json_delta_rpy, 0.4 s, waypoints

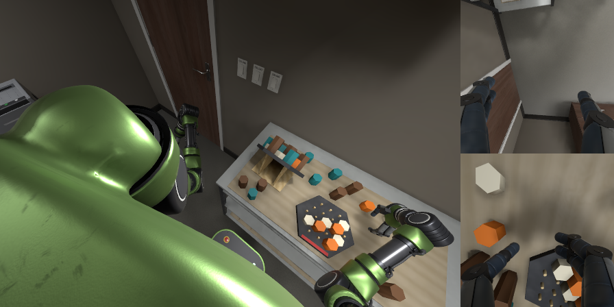R 583 -382 96, -1 -5 -100, -97 -22 2, 56, tips 0 -37 145, 12 36 146, -12 36 147. L 389 621 88, 15 19 -97, -98 18 -11, 126, tips 0 75 145, 12 -74 147, -12 -74 147. Base. Camera 89 44 849, 43 34 -84, 62 -78 0

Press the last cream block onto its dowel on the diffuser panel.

{"right": {"position": {"x": 102.9, "y": -97.6, "z": -21.0}, "rotation": {"roll": 2.7, "pitch": -0.7, "yaw": -15.4}, "thumb": {"thumb_x": 0.0, "thumb_y": 0.5, "thumb_z": 0.2}, "index": {"index_x": 0.0, "index_y": 0.4, "index_z": 0.1}, "middle": {"middle_x": 0.0, "middle_y": 0.8, "middle_z": 0.0}}, "left": {"position": {"x": 0.1, "y": -0.2, "z": -0.1}}, "base": {"forward": -0.1, "left": 0.0, "turn_left": 0.0}}
